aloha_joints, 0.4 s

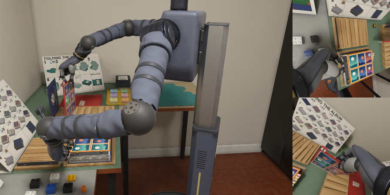R joints 88 13 -99 90 53 -62 69, 575 65 263, 1 0 -100, 94 35 1, 0, tips 15 38 126, 24 53 126, 5 52 126, -10 43 56, -21 41 51. L joints -19 58 2 95 93 -64 44, 369 359 107, -20 -86 -46, -62 -25 74, 1, tips 16 -35 124, 16 -58 125, 6 -44 73, -10 -40 66, -22 -39 59. Torso joints 806. Base. Camera -174 1056 631, 30 -89 -35, -94 -33 2
[-0.327, 1.009, 0.041, 1.650, 1.623, -1.122, 0.775, 0.01, 0.016, -0.035, 0.124, 0.016, -0.058, 0.125, 0.006, -0.044, 0.073, -0.010, -0.040, 0.066, -0.022, -0.039, 0.059, 1.535, 0.227, -1.736, 1.575, 0.920, -1.090, 1.203, 0.00, 0.015, 0.038, 0.126, 0.024, 0.053, 0.126, 0.005, 0.052, 0.126, -0.010, 0.043, 0.056, -0.021, 0.041, 0.051, 0.806, 0.000, 0.000, 0.000]

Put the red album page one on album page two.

[-0.127, 0.994, -0.038, 1.559, 1.609, -1.198, 0.278, 0.00, 0.015, -0.034, 0.124, 0.016, -0.058, 0.125, 0.006, -0.044, 0.074, -0.010, -0.040, 0.066, -0.021, -0.039, 0.060, 1.505, 0.058, -1.677, 1.462, 1.036, -1.359, 1.508, 0.00, 0.017, 0.058, 0.119, 0.022, 0.043, 0.122, 0.005, 0.042, 0.121, -0.010, 0.043, 0.056, -0.021, 0.041, 0.051, 0.809, 0.000, 0.000, 0.000]
